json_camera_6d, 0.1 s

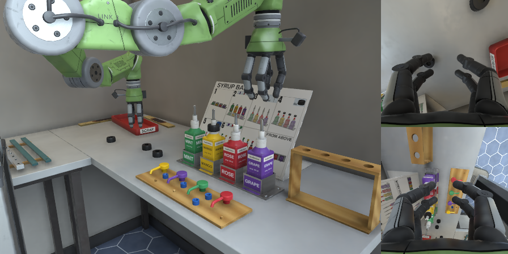R 176 -81 725, 3 96 27, -68 22 -70, 32, tips 18 -24 146, 18 24 146, -18 24 146, -18 -24 147. L -229 -19 1289, 3 96 27, -9 -26 96, 47, tips 18 32 146, 18 -32 146, -18 -31 147, -18 31 146. Base. Camera 1220, -3 -96 -27
{"right": {"position": [0.176, -0.081, 0.725], "rotation": [0.729, 0.165, -0.665, -0.684, 0.215, -0.697], "gripper": 0.032, "thumb": [0.018, -0.024, 0.146], "index": [0.018, 0.024, 0.146], "middle": [-0.018, 0.024, 0.146], "ring": [-0.018, -0.024, 0.147]}, "left": {"position": [-0.229, -0.019, 1.289], "rotation": [-0.996, 0.056, -0.075, -0.087, -0.262, 0.961], "gripper": 0.047, "thumb": [0.018, 0.032, 0.146], "index": [0.018, -0.032, 0.146], "middle": [-0.018, -0.031, 0.147], "ring": [-0.018, 0.031, 0.146]}, "base": [0.000, 0.000, 0.000]}

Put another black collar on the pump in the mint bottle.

{"right": {"position": [0.178, -0.081, 0.727], "rotation": [0.729, 0.163, -0.665, -0.684, 0.215, -0.697], "gripper": 0.032, "thumb": [0.018, -0.024, 0.146], "index": [0.018, 0.025, 0.146], "middle": [-0.018, 0.023, 0.146], "ring": [-0.018, -0.024, 0.147]}, "left": {"position": [-0.228, -0.019, 1.291], "rotation": [-0.996, 0.054, -0.075, -0.087, -0.261, 0.961], "gripper": 0.047, "thumb": [0.018, 0.032, 0.146], "index": [0.018, -0.032, 0.146], "middle": [-0.018, -0.031, 0.147], "ring": [-0.018, 0.031, 0.146]}, "base": [-0.009, -0.019, 0.049]}
